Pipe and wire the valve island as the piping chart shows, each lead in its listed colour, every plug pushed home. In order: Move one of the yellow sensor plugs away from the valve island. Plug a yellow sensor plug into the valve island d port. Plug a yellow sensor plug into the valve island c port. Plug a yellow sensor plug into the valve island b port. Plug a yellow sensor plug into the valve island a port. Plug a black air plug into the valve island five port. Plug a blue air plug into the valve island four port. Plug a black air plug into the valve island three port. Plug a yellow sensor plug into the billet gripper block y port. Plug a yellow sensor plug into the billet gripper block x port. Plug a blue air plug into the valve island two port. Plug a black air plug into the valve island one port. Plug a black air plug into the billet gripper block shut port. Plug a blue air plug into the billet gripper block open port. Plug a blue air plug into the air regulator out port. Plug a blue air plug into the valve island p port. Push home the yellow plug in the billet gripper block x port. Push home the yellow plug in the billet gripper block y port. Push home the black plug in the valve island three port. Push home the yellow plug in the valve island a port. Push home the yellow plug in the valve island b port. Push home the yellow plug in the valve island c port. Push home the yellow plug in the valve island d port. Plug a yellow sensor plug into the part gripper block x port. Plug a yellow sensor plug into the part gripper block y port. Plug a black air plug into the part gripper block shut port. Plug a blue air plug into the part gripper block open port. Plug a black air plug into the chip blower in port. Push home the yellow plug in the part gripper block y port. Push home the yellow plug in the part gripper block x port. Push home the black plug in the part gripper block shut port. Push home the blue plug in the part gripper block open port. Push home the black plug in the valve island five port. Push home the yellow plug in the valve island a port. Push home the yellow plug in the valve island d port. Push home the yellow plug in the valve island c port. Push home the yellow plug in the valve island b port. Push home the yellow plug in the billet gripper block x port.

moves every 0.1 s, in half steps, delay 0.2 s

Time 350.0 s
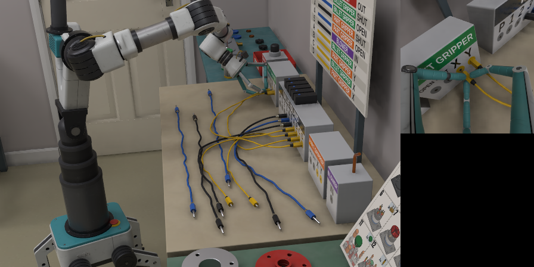C527 R557716747572561467431558457011t500491666i513505668m488505669e492622693

R505496503i494498497m506498497
Rt500498502i496499499m503501499
hold
Ri495498499m504500499
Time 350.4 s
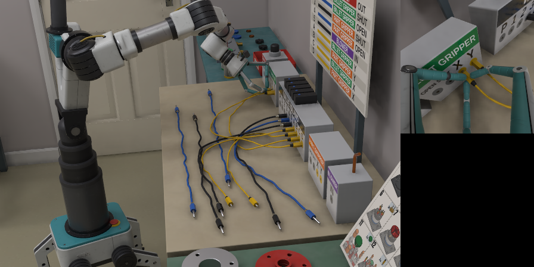C527 R558716747572561467431558457011t500491666i512507668m488505668e492622693

Rm505500498
Ri494497498
Rm506499497
Ri493496497
Rm507499497
R500496500i492496496
R500496500499498497500m507499496
R502494501500496493500t500502499i495497497m505499497
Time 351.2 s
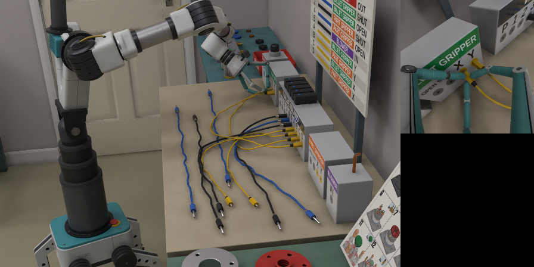C527 R559716748572561467431559457012t500490668i512507669m488506669e492622693

R502492501499494490500t500505497i491495495m508496495
R503490502501494488500t500509494i487493492m513493492
R503490502502494487500t500511493i483491489m517491490
R506490502501494488500t500509494i481490488m519490488
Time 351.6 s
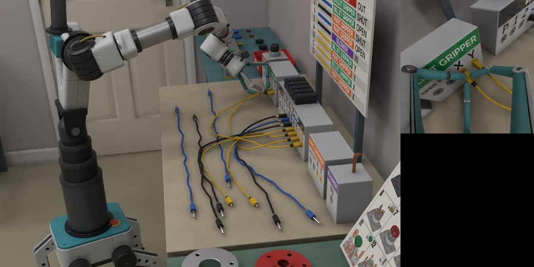C527 R559716748575559469434560455011t500492666i512506668m488506668e492622693

R509492501t500512492i474486481m526487481
R513490502501498496500t500510494
R515492503t500509496
R517492504t500506499i474486482m527486481
